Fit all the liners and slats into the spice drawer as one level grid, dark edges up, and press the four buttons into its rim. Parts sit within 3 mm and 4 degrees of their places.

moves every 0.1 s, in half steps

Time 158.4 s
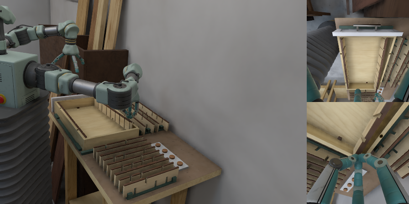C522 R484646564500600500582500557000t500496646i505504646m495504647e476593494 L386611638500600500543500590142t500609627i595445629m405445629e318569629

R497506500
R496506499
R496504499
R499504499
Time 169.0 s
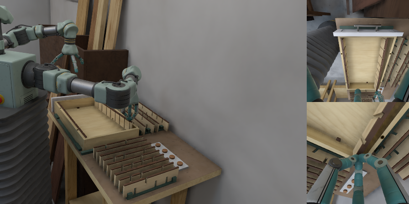C522 R484649564502600500583498556000t500497645i506505646m496505646e476593495 L385611638500600500543499590142t500609627i595445629m405445629e319569629

R500534500
R501534501
R504532501
R506534503
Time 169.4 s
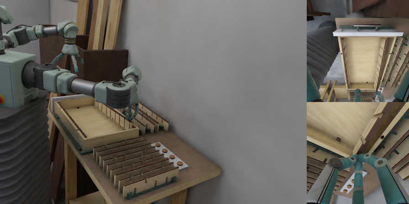C522 R484649564501600500583499556000t500496646i506504646m496505646e476593495 L386611638500600501543499590142t500609627i595445629m405445629e319569629

R508534506
R510534507
R513534507
R514534508
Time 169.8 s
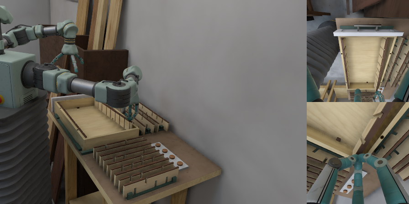C522 R484649565501600499583500556000t500496646i506504646m495504646e476593496 L385611638500600501543499590142t500609627i595445629m405445629e319569629

R514534508
R516534510
R516534510
hold
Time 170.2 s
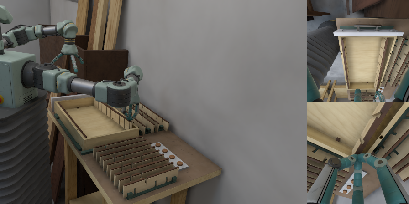C522 R485649565500600499583501556000t500495646i505503646m495503646e477592497 L385611638500600501543499590142t500609627i595445629m405445629e319569629

hold
Rt500525485i473484477m528484477
Rt500521488i477487482m524486482
Rt500517491i482489487m520489487
R514534506t500513494i486492491m515491491
Rt500509497i492495495m509494495
Rt500508497i493496496m508495496
Rt500508497
Rm508495496
hold
R511534503
hold
R508534500
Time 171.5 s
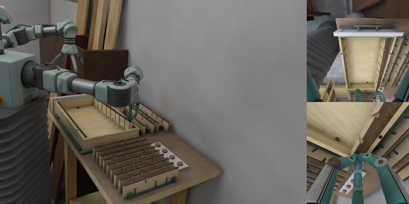C522 R485648566500600499583501556000t500494646i507504647m495503646e477592497 L385611638500600501543499590142t500609627i595445629m405445629e319569629

R506534497
R503536494
R500536494e494514489
R497536492
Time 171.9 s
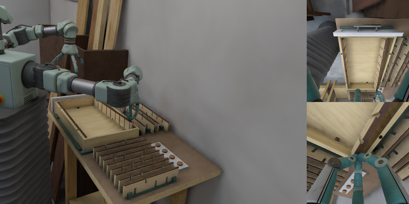C522 R485649566501600500582500557000t500495646i507504647m495504646e477592496 L385611638500600500543499590142t500609627i595445629m405445629e319569629

R496538490
R496536490
R496536490
R496536490
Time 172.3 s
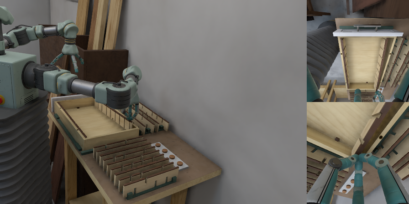C522 R484649565502600501582498557000t500496646i507506647m495505646e476593495 L386611638500600500543500590142t500609627i595445629m405445629e319569629

hold
hold
R496534490
R496530490
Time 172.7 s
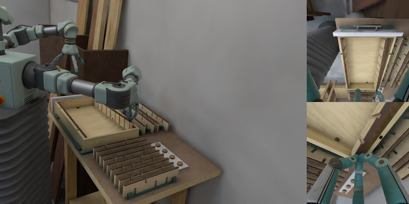C522 R484649565502600501582498557000t500497646i507506647m495506646e476593495 L386611638500600500543500590142t500609627i595445629m405445629e319569629

R496526490
R497518492
R497512492
R496504490
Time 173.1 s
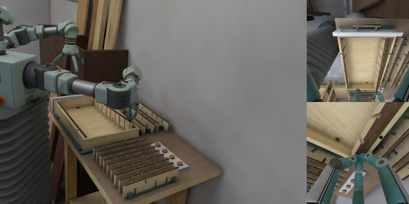C522 R484649565501600501582498557000t500496646i507506647m495506646e476593495 L386611639500600500543500590142t500609627i595445629m405445629e318569629

R496498490
R494494492
R496492493i490493495m509492495
R496492496t500508496i489493494m510491494
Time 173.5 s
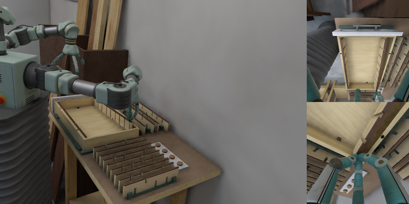C522 R484648564501600500582500557000t500495647i507505647m494505647e476593494 L387611638500600500543500590142t500609627i595445629m405445629e318569629

R494492497t500509495i489492493m512491493
Rt500510494i488492492m513491491
Rt500511494i487492492m514490491
Rt500512494i486491491m515490490
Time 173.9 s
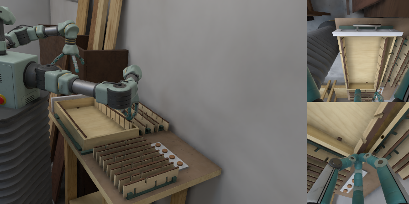C522 R484647564500600500582500557000t500495647i507504647m495505647e476593494 L386611638500600500543500590142t500609627i595445629m405445629e318569629

Rt500513493i485491490m516489489
Rt500514492i484490489m517489488
Rt500515491i483490488m518488487
Ri482489487m519488486
Rt500516490i481488486m520487485
R499498499t500517490i480488486
R499502499t500517489i479487484m521486483
R497506497t500518489i478487484m522485483
R496510496t500519488i477486482m523485481
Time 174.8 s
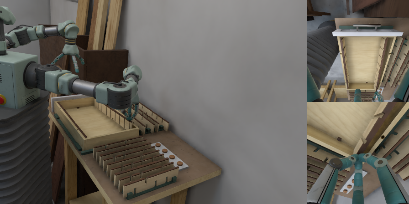C522 R484648564500600500582500557000t500495647i506504647m495505647e476593494 L386611638500600500543500590142t500609627i595445629m405445629e318569629

R496512496t500520488m524484481
R496514496t500520487i476485481m525484480
R497518497t500521486i475485479m525484479
R497524497t500522485i474485478m526483478
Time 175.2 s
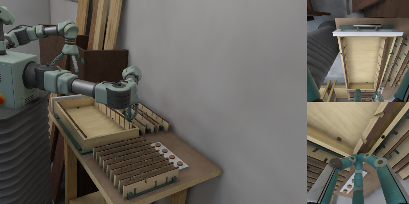C522 R484648564501600500582499557000t500495647i506504646m496504646e475593494 L386611638500600500543500590142t500609627i595445629m405445629e318569629

R497530497t500523485i473484478m526483478
R497546497t500520488i477487483m523485483
R497562497t500516491i482489487m518488488e500518503
R497566497t500512494i487492492m513490492
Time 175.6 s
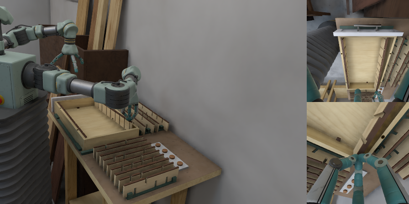C522 R484649564503600502582497556000t500496646i506504646m495505645e475593494 L385611638500600501543499590142t500609627i595445629m405445629e319569629

R504502501500500500500t500508497i493495496m508493497
Rt500506498i493495497m507493498
R508502503t500507497i492494496m508492497
Rt500509495i489494495m510494495
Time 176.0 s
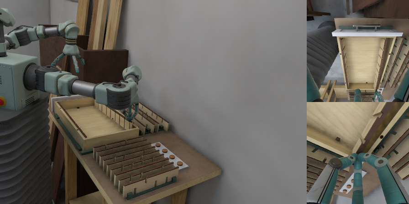C522 R484648565501600501582498557000t500493648i507503647m495503646e475593494 L387612639500600500543500590142t500609627i595445629m405445629e319569628

Rt500510495i491496496m508495496
Rt500511495i490495495m509495495
R500502497t500509495i492496495m508495496
hold
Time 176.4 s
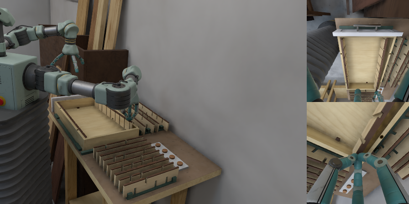C522 R484648565502600501582498557000t500493648i507503647m495503646e475593494 L386611638500600500543500590142t500609627i595445629m405445629e318569629

R500498497
hold
R497496497
R497496497t500508496i493497496m506496496
R497494497500500500500t500500498i499500498m499500498
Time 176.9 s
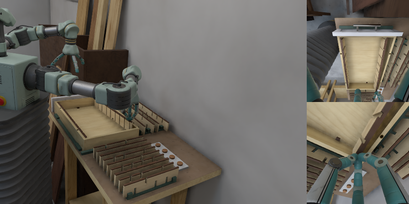C522 R484648564502600501582498557000t500493648i507504647m495504647e475593494 L386611638500600500543500590142t500609627i595445629m405445629e318569629

R497492500t500489499i508505499m490505499
R497488503499500501500t500484499i513508500m486507500
R496486507t500486500m487507501
R493488510t500492500
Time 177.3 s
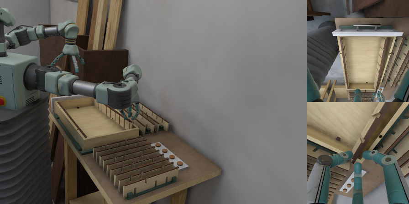C522 R484647565501600501582499557027t500478646i518511647m482510647e476592494 L386611638500600500543500590142t500609627i595445629m405445629e318569629

R492490511
R489492511503498497500
R489494511
R489496511504500496500
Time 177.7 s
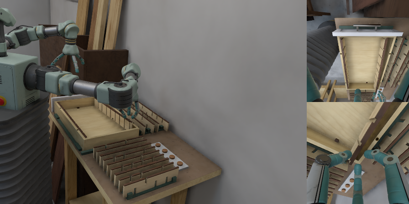C522 R483646567502600502582497557031t500477646i520512647m480512647e476592496 L386611638500600500543500590142t500609627i595445629m405445629e318569629

R490496510504500496500
R493498507
hold
R496498501
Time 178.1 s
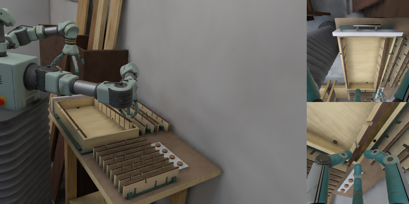C522 R482646569504600503582495557031t500477646i520512647m480512647e477593497 L386611638500600500543500590142t500609627i595445629m405445629e318569629

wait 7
R497498497
R497502497500500497500
R497506497
R497508497
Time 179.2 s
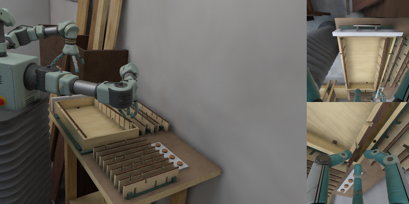C522 R482647569505600503582494557031t500477646i520512647m480512647e477593497 L386611638500600500543500590142t500609627i595445629m405445629e318569629

R499510499501502499500
R499512499
R499512499
R497512497500500497500
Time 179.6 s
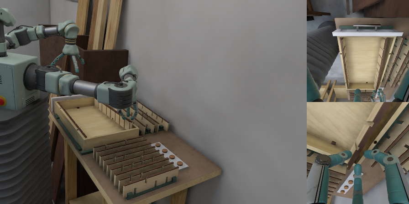C522 R482649569505600503582494557031t500477646i520512647m480512647e477593496 L386611638500600500543500590142t500609627i595445629m405445629e318569629

R497512497
R497512497501500496500
R499512496
R499510496503500497500
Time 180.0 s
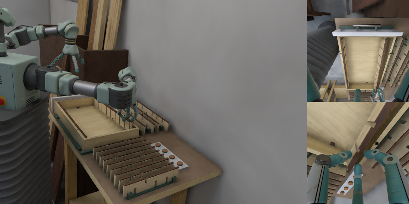C522 R482652569507600504582492557031t500477646i520512647m480512647e476593496 L386611638500600500543500590142t500609627i595445629m405445629e318569629

R499510496503500497500
R497510497503500497500
R497510497503500497500
R497510497503500497500
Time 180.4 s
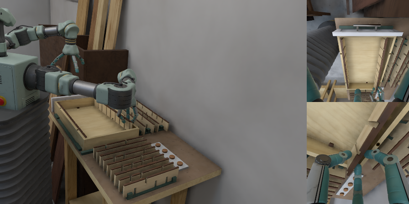C522 R482654569508600505582490557031t500477646i520512647m480512647e476593495 L386611638500600500543500590142t500609627i595445629m405445629e318569629

R496510499503500497500
R496510499501500496500e500510500
R496508499501500496500
R497510497501500496500
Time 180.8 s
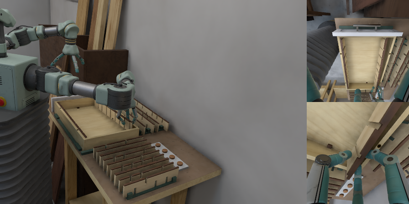C522 R482656569511599506582488556031t500477646i520512647m480512647e476594494 L386612638500600500543500590142t500609627i595445629m405445629e318570628

R499508496503500497500
R499510496503500497500
R497510497503500497500
R499510499503500497500
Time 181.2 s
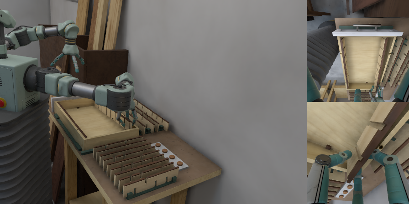C522 R482658568512599508582486556031t500477646i520512647m480512647e475595493 L386611638500600500543500590142t500609627i595445629m405445629e318570628

R499508499
R497506497501500499500
hold
hold
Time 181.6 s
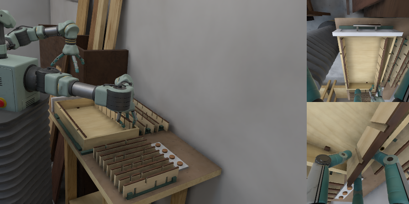C522 R482660568513599508581484556031t500477646i520512647m480512647e475595493 L386611638500600500543500590142t500609627i595445629m405445629e318570628

hold
R499498499501500499500t500503500i497498500m503498500
Rt500505500i495497500m505497500
R497498500501500496500
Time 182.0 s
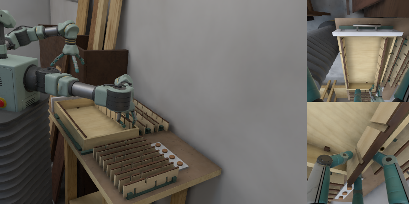C522 R482660568514599509581483556024t500480646i517510647m483510647e475595493 L386611638500600500543500590142t500609627i595445629m405445629e318570628

R496498499501500496500t500505500i495497500m505497500
R496498499503500494500t500505500i495497500m505497500
R496498499504500496500t500499500i495497500m505497500
R497498500504500496500t500499500i495497500m505497500
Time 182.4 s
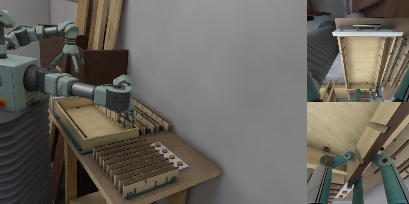C522 R482660568516598510581481556017t500482647i513508647m487508648e475595492 L386611638500600500543500590142t500609627i595445629m405445629e318570628

R499500499504500496500i494496499m506496499
R497500497503500494500i494496499m506496499
R496498496503500494500i494496499m506495499
R494498497503500494500i494496499m506495499
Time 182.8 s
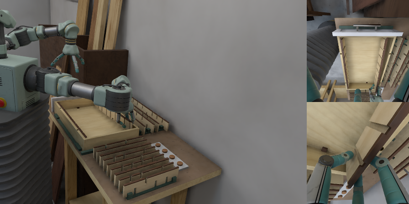C522 R482660569520597512580477555011t500481647i508506648m492506648e474595491 L386612638500600500543500590142t500609627i595445629m405445629e318570628

R494500497504500496500t500506497i493494495m507494495
R493500496504500496500t500516492i482487486m519487485
R492500494504500496500t500525486i472482475m528482474
R490498496504498496500t500526485i470481472m530480472
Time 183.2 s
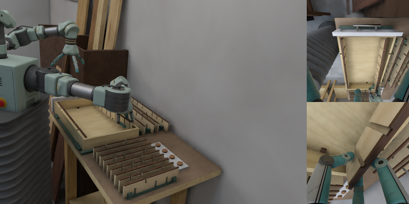C522 R482661569522597514579474555006t500483646i506506646m495506647e474595490 L387612638500600500543500590142t500609627i595445629m405445629e318570628

R489498494504500493500
R487498496504500493500
R486498494
R484498493504500496500
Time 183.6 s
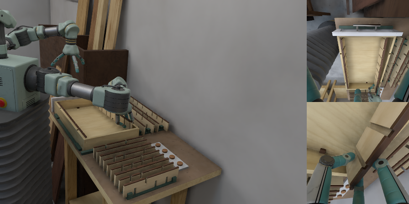C522 R482661569525595516578470555006t500485645i505507646m495507646e473595489 L387612638500600500543500590142t500609627i595445629m405445629e318570628

R483498492504500496500
hold
R483500492501500496500
hold
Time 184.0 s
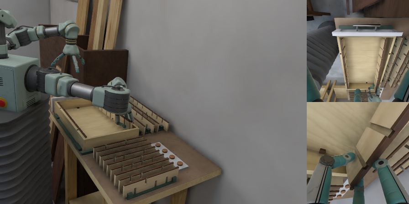C522 R482661568526595517578469555006t500485645i505508646m495508647e473595488 L387612639500600500543500590142t500609627i595445629m405445629e318570628

hold
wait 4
R484498490504502496500
R482498490
R480498489504502493500
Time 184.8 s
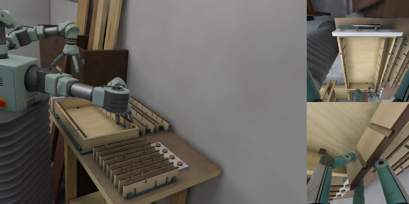C522 R481661568526595518578468554006t500486645i505508646m495508647e473595488 L387612639500600500543500590142t500609627i595445629m405445629e318570628

R479500487504500493500
R479500487506500492500
R477500486506502492500
R476500484507502490500
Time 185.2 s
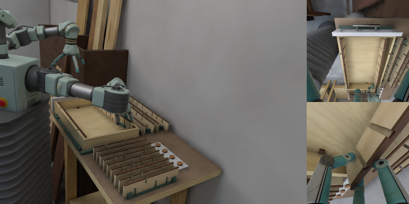C522 R481661568528594519577466554007t500486645i505509646m495509647e472595487 L387612639500600500543500590142t500609627i595445629m405445629e318570629

R475500483507502490500
R475500483507502490500
R472500483507502490500
R472502483507502487500
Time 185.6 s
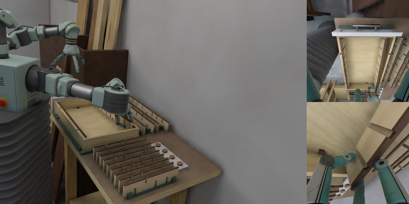C522 R481661568529594520576465554008t500486644i505510646m495510646e472595487 L387612639500600500543500590142t500609627i595445629m405445629e317570629

hold
hold
R472500483
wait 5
R472502483508502489500
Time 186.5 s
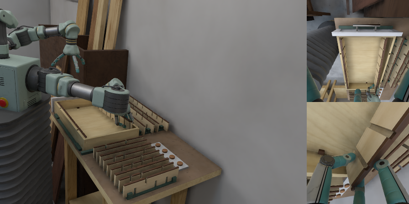C522 R481661568530593520576464554009t500486644i504511646m495511647e472595487 L387612639500600500543500590142t500609627i595445629m405445629e317570629

hold
R472502480507502487500
R470504482507502487500
R470504482508502486500e493512487
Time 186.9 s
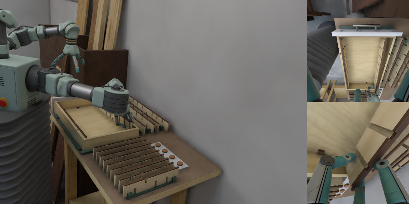C522 R481661568531593521576462554010t500486644i504512646m495512647e472595486 L387612639500600500543500590142t500609627i595445629m405445629e317570629

R469504480510502484500
hold
R469504480508502486500
hold
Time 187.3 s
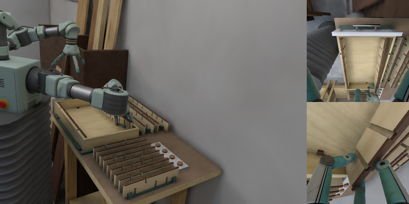C522 R481662568532592523575461553012t500487644i504513646m495514647e471596485 L387612639500600500543500590142t500609627i595445629m405445629e317570628

R469504480508502486500
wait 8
R472504480
hold
hold
hold
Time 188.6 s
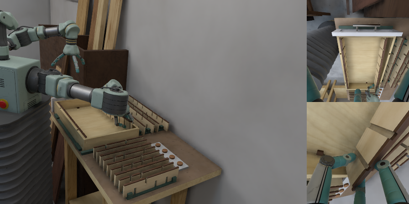C522 R481662568533592523574460553013t500487644i504514646m495514647e471596485 L387612639500600500543500590142t500609627i595445629m405445629e317570628

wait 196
R470502482507504490500
R472502483504504493500
R476500484501504496500
R479500487499502499500
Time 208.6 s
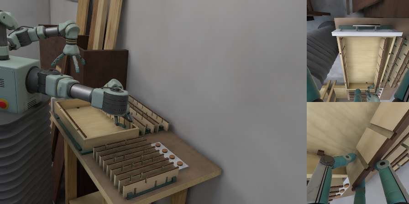C522 R481662568531592522575462553012t500487644i504513646m495514647e471596486 L387612639500600500543500590142t500609627i595445629m405445629e317570628

R486498492496502504500
R490498493493502507500
R496498496494502508500
R497498497494502508500
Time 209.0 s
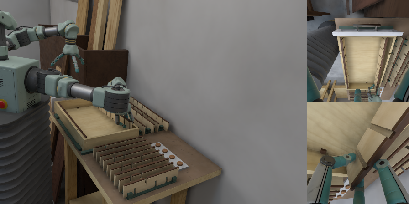C522 R481661568524596516578471555007t500487644i504509646m495509646e473595489 L386611638500600500543500590142t500609627i595445629m405445629e318570628

R499496499496502507500
R500496500496502504500
R497496500497500503500i472478473
R497496500
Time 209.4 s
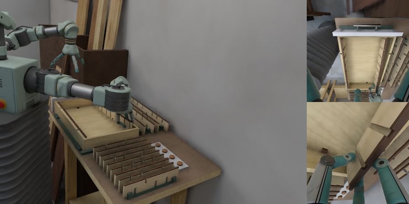C522 R482661569521597513580476555006t500486645i505508646m495508646e474595491 L386611638500600500543500590142t500609627i595445629m405445629e318570628

Rm528479473
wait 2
Rt500520489i475482478m526481477
Rt500509495i490490490m511490489
Rt500496501i508501499m492501499
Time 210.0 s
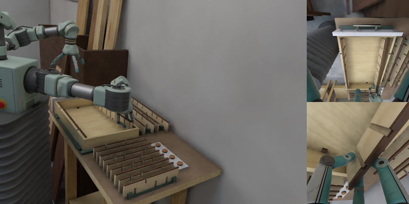C522 R482661569520597513579476556006t500485645i505508646m495508646e474595491 L386611638500600500543500590142t500609627i595445629m405445629e318570628

Rt500492502i515505501m485505501
Rt500491502
Rt500493501i513503502m487503502
Rt500498500i506501500m495501500
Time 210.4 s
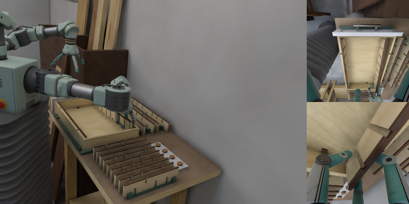C522 R481661569520597513579476556030t500476647i519512647m481512647e474595491 L386611638500600500543500590142t500609627i595445629m405445629e318570628

Ri502500500m499500500
hold
Ri499500500
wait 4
R497492497e503486506
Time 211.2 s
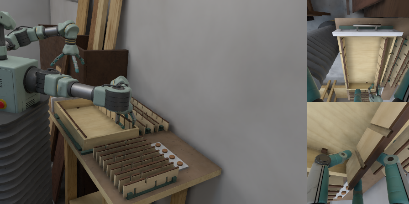C522 R482661569520597513579476556032t500476647i521512646m480512647e474595491 L386611638500600500543500590142t500609627i595445629m405445629e319570628

R496486499500502503500
R494476497499502504500
R494470497496500507500
R494460497494500508500
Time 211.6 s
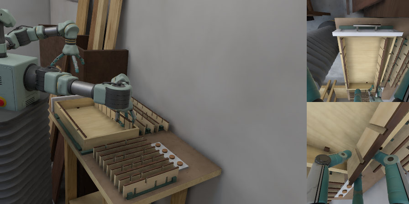C522 R481659568518598512580478555032t500476647i521512646m480512647e474593491 L386612638500600500543500590142t500609627i595445629m405445629e318570629

R496452496493500510500
R494448494494502511500
R494448494493502513500
R496450493492504514500i500499500
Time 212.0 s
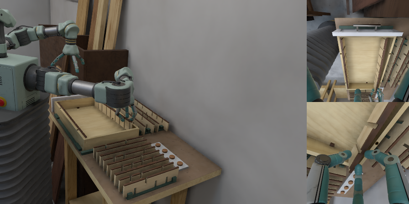C522 R481651568512599509582485556032t500476647i520513647m480514647e475591492 L387612638500600500543500590142t500609627i595445629m405445629e318570628

R497452494490504516500m500498499e509498523
R500458494490504513500
R501464496492504511500
R499470496493504510500
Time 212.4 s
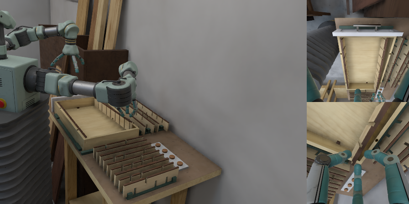C522 R480643567503600503584496554031t500476647i521512647m480512646e476590495 L386612638500600500543500590142t500609627i595445629m405445629e318570628

R497476497496504507500
hold
hold
hold
hold
